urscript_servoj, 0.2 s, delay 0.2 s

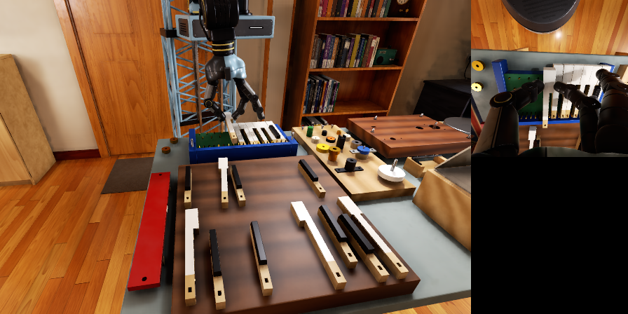R joints 24 38 9 137 -6 7 -86, 464 -96 60, -1 9 -100, 26 96 8, 17, tips 0 -22 175, 30 95 176, 0 18 177, -30 95 176. Torso joints 580. Camera 1136 -387 337, -78 37 -51, 42 91 1
servoj([0.4268, 0.6679, 0.1522, 2.3941, -0.1087, 0.1198, -1.5042])
rq_move(227)
set_thumb([0.000, -0.022, 0.175])
set_index([0.030, 0.095, 0.176])
set_middle([0.000, 0.018, 0.177])
set_ring([-0.030, 0.095, 0.176])
set_torso([0.580])

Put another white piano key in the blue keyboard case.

servoj([0.3816, 0.6836, 0.1134, 2.3972, -0.1153, 0.0891, -1.4930])
rq_move(251)
set_thumb([0.000, -0.010, 0.171])
set_middle([0.000, 0.000, 0.170])
